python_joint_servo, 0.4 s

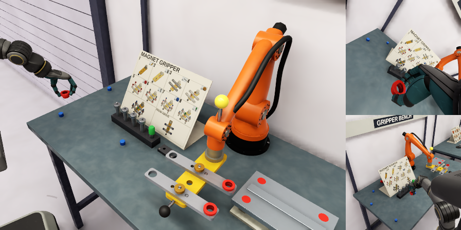R joints -113 16 -132 120 30 37 -30, 453 -59 217, 0 -1 -100, 100 -9 0, 29, tips 13 17 105, 18 59 105, 3 58 105. Torso joints 554. Base. Camera 318 -1038 782, 43 68 -60, 85 -53 1
arm.servo_j([-1.969, 0.271, -2.298, 2.086, 0.526, 0.651, -0.517])
arm.gripper.move(0.029)
arm.move_thumb(0.013, 0.017, 0.105)
arm.move_index(0.018, 0.059, 0.105)
arm.move_middle(0.003, 0.058, 0.105)
torso.move(0.554)
base.move(0.000, 0.000, 0.000)

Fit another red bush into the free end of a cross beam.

arm.servo_j([-1.970, 0.272, -2.299, 2.087, 0.527, 0.652, -0.518])
arm.gripper.move(0.014)
arm.move_thumb(0.013, 0.026, 0.103)
arm.move_index(0.017, 0.053, 0.103)
arm.move_middle(0.003, 0.055, 0.104)
base.move(0.045, -0.114, 0.000)
